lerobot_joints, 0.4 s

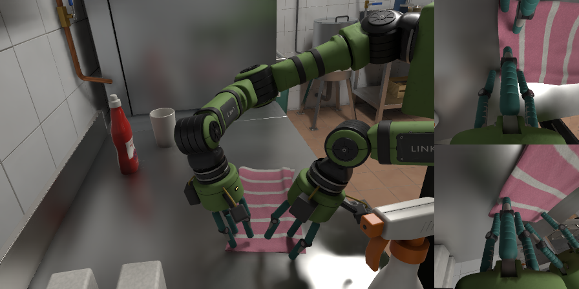R joints 63 48 -60 72 -95 96 -73, 512 -305 21, -14 22 -96, -99 -6 13, 31. L joints 84 -12 -101 68 79 -56 57, 475 -221 25, 20 -36 -91, -48 -85 23, 51. Torso joints 720. Camera 888 3 476, -65 -60 -46, -65 76 -7
{"right_j1.pos": 62.7, "right_j2.pos": 48.0, "right_j3.pos": -60.2, "right_j4.pos": 72.2, "right_j5.pos": -94.9, "right_j6.pos": 96.1, "right_j7.pos": -72.6, "right_grip.pos": 30, "left_j1.pos": 83.9, "left_j2.pos": -11.7, "left_j3.pos": -101.3, "left_j4.pos": 68.3, "left_j5.pos": 78.6, "left_j6.pos": -56.1, "left_j7.pos": 57.4, "left_grip.pos": 50, "t1.pos": 719.6}

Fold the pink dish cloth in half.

{"right_j1.pos": 62.1, "right_j2.pos": 47.1, "right_j3.pos": -60.5, "right_j4.pos": 70.2, "right_j5.pos": -95.4, "right_j6.pos": 94.9, "right_j7.pos": -73.8, "right_grip.pos": 30, "left_j1.pos": 82.3, "left_j2.pos": -11.8, "left_j3.pos": -101.6, "left_j4.pos": 67.5, "left_j5.pos": 78.4, "left_j6.pos": -55.3, "left_j7.pos": 56.8, "left_grip.pos": 42, "t1.pos": 719.2}
